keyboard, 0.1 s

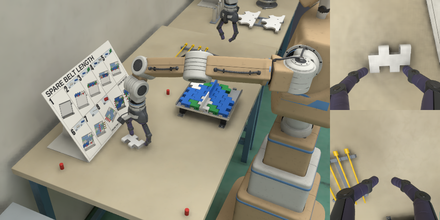R 303 827 1644, 0 100 0, 79 0 -62, 24, tips 0 -21 146, 0 20 146. L -100 946 1051, 0 100 0, -70 0 71, 68, tips 0 43 146, 0 -41 147. Base. Camera 1830, 0 61 79, 100 0 0

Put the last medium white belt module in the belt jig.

L> f2
